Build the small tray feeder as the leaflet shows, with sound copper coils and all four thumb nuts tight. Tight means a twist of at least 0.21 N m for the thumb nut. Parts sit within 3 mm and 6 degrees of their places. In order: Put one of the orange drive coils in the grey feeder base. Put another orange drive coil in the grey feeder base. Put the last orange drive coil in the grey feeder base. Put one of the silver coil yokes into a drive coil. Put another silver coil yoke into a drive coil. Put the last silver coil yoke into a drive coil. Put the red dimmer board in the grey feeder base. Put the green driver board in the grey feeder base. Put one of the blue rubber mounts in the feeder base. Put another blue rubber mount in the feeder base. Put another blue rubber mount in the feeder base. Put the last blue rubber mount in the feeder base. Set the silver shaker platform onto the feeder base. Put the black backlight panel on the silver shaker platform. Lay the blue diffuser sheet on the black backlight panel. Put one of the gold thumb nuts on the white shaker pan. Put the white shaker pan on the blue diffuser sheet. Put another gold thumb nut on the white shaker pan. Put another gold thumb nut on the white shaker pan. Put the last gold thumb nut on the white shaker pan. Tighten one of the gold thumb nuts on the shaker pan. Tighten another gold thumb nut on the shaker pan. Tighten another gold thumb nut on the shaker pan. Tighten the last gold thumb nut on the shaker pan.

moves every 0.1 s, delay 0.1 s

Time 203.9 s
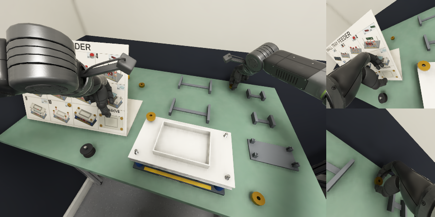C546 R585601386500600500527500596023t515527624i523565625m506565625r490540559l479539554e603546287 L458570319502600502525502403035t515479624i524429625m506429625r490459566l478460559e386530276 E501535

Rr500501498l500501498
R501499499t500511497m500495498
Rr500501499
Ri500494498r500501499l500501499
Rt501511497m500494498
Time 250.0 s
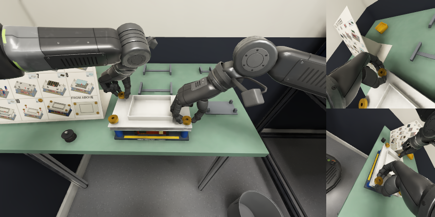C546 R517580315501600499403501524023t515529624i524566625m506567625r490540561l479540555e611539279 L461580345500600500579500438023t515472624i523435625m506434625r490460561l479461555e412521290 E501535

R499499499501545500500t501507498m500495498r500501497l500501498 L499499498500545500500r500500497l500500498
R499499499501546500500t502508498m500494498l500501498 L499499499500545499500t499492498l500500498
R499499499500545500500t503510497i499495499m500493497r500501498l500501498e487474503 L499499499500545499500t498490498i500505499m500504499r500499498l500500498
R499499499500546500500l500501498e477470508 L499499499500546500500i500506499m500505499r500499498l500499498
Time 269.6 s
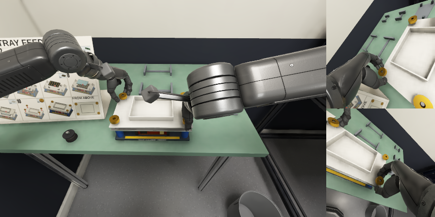C546 R517582315501600500503500600033t515523624i524571625m506571625r490540564l479539558e594517284 L461581345500600499456499410032t515477624i524429625m506430625r490460566l478461559e386543279 E501535

R501499500500451501500 L501499500500451501500e526485520
R500499500500462501500i500499500 L501498500501462501500
R500499499501480501500 L500498499501480501500
hold
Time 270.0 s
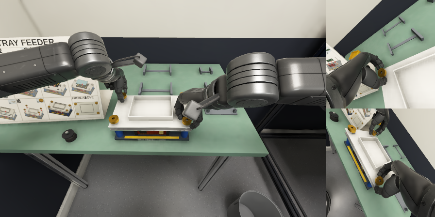C546 R517581315501600500443501582033t515523624i523571625m506571625r490540566l479539559e608526277 L461581345501600500519500402032t515477624i524429625m506430625r490460566l478461560e394538285 E501535

R499498498500499500500
Rt500503500i500496500m500495500 L499499499500500500500t500495500i500504500m500505500
hold
Rt500503500i500496500 Lt500495500i500504500m500505500
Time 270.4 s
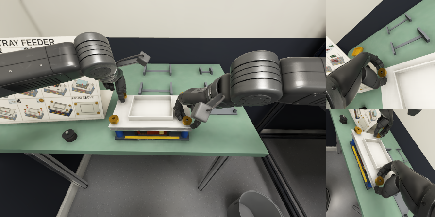C546 R517581315500600500438500579029t515524624i523568625m506569625r490540566l479539559e609527277 L461581345500600500525500403028t515475625i524431625m506432625r490460566l478461560e395537286 E501535

Rt500503501i500501500m500501500 Lt500500499i500504500m500505500
Ri500501500m500501500 Li500504500m500505500
Rt500503500 Li500505500m500499500
Rt500506500 Lt500494499i499502499m500503498
Rt501508498i500497499m500496499 Lt501481495i498507497m500509496r500500498l501500498
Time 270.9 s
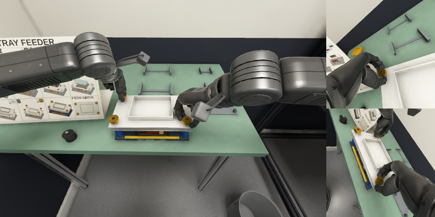C546 R517581315500600500438500579025t515528625i524568625m506569625r490540566l479539559e609527277 L461581345500600500525500403025t515475624i524436626m506435625r490460566l478461560e395537286 E501535

Rt502519494i499491498m500490497r500501498l500501498 Lt503470490i498512496m499515494r500500497
R500499500t503530488i498485496m500485494r500500497l501500497 Lt502477493i498511497m499512495l501500497
R500499500500510500500t504532486i498484495m499484493l501500497 L500499499500510500500r500500497l501500497
R499499499500529500500t504532486i498484495r500500497l501501497e483484508 L500499499500529500500r500500497
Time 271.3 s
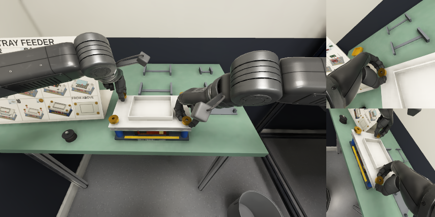C546 R517581315500600500439500579021t515530624i524567625m506566625r490540564l479539557e609527277 L461581345500600500523500403021t516472624i524436625m505436625r490460564l479461557e395537286 E501535

R499499499500543499500r500500497l501500498 L499499499500543500500t501477492i499511496m500512495l500500498
R499499500500548499500i497484495l500500498 L499499499500548500500t500473490i499514495m501513494r500500497l500500498e479511483
R500499500500550500500t510531486m500485494r500500497l500500498 L501499499500549499500t499471489i498517494l500500498
R501499500501549500500t515531487i497487496m500484494l500500498e451478517 L503499498500548499500t498471488i498519493r500499497l500499498
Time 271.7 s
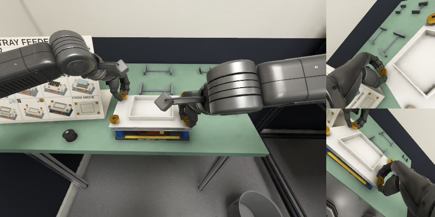C546 R517581315500600499493501600018t505532623i524563624m505566625r490540561l479539555e600519281 L460581345499600500465499406019t520471623i524433625m506441624r490460560l479461554e387541280 E501535

R502498499501539499500t519531486r500501497l500501498 L504498498500540499500t495471488i498520493m500509496l500499498
R502498498500522499500t523531487m499483493l500501498 L505498497500523499500t491471488i499522492m500507497r500499498
L505498496t488472489m500505498r500499498l500499499
Rt525530487i496487495r499501499l500501499 L505498496500502500500t486472488i497521493l500499499
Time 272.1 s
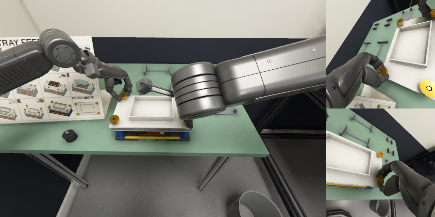C546 R517581315500600500536500593015t501534622i525563625m505565624r491541557l479541552e585513286 L460581345501600500429500429016t526470623i525433625m505444623r490459557l478459552e385545278 E501535

Rt526531487i496486495
R501498499t527531486l500501499 Lt484472488i496520493r500499499l500499499
Ri496485494r500501499
Rt515518495i497491497m500492497 Lt494484495i498512497m501502499
Rt501502500i499499500m500499500r500500501l500499500 Lt499498500i500501500m500501500r500501500l500501501
Rt500499500i499501500m500501500r500499501 Lt500501500i500499500m500499500
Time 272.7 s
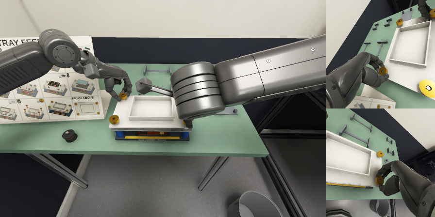C546 R517581315500600500536500593016t501534622i526563625m505565625r490542556l478542551e585513286 L460581346500600500429500429017t527470623i525432626m505444623r490458556l478458551e385545278 E501535

Rt501499500i500502500m500502500 Lt499502500i500499500m500498500
Rt502498500i500503500m500502500 Lt499502500i500498500m500497500
Rt501498500i500502500m500503500 Lt499502500i500498500m500496500
Rt506491501i499506500m500506500r500500502l500500502 Lt495505500i500495499m501488501r500500503l501500501
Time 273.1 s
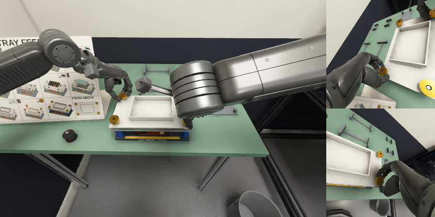C546 R517581315500600500537500593022t501531622i526567625m505568625r490541557l478541551e585513286 L460581345500600500429500430021t526473624i525430626m504443623r490459556l478459552e385545278 E501535

Rt511490502m501505500r500499504l501499503 Lt492505501i499496500m501485502r500501503l501502503
Rt512493502i498504500m501502500l501499506 Lt492503501i499499500m502484502r500501507l501501505
Rt508498501i499500500m501499500r500501504 Lt494501501i499502500m502494501l500501503
R500500499500492500500r500501504 L500500499500492500500t496500500m501500500l500500502
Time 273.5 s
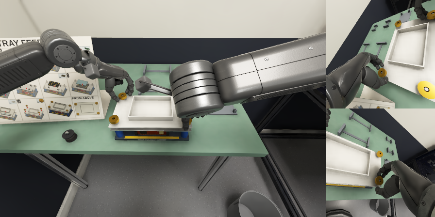C546 R517581315500600500537500593035t512522624i524572625m505572625r490540561l479540555e584513287 L461581345500600500428500430035t519477624i524427626m506427625r490460561l479461555e384545278 E501535

R500500499500474500500t502501500l500500502 L500500498500474501500m500503500r500500502l500500502
R502499499500460500500l500500502 L501499498500459501500t498500500i500501500r500500502
R503499499500453500500r500500502e545520482 L503498498500453500500e511485507
R503499499500451501500r500499501 L502498498500451500500r500500502l500500502
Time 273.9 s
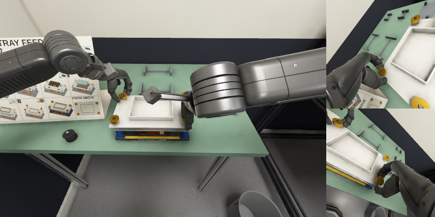C546 R517581315501600499490501599033t515523624i524571625m506571625r490541565l478540559e598519282 L461581345500600499469500405033t515477624i524429625m506429625r490460565l478461558e386541280 E501535

R501499499500451501500r500499501l501499501 L502499499500451500500
R501499499501458501500e528520486 L501499499501458501500e527487520
R501498500501476501500 L500498499501476501500l501500501
R500498499
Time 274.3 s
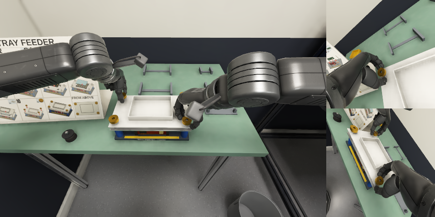C546 R517581315501600500439500579033t515523624i524571625m506571625r490540566l479539560e609526276 L461581344500600500523500403033t515477625i524429625m506429625r490460566l478461559e394536286 E501535

hold
Rt500503500i500497500m501497500 Lt500495500i500504500m500504500
Rt500504500m501496500 Li500505500
Ri500496500 Lt500495500i500505500m500505500
